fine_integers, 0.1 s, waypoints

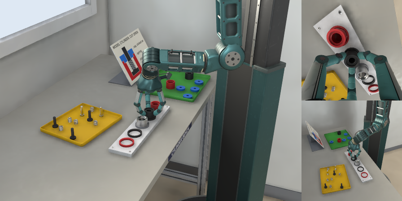R 222 -175 864, 0 0 -100, 51 86 0, 33, tips 0 -25 152, 22 13 152, -22 12 151. Base. Camera 1043 892 1576, -55 -71 -45, -79 61 1
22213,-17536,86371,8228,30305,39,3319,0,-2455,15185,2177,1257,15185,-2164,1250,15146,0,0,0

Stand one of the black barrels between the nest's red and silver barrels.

22289,-17502,86134,8213,30290,39,1912,0,-1247,14723,572,312,14457,-666,408,14423,7,2,2
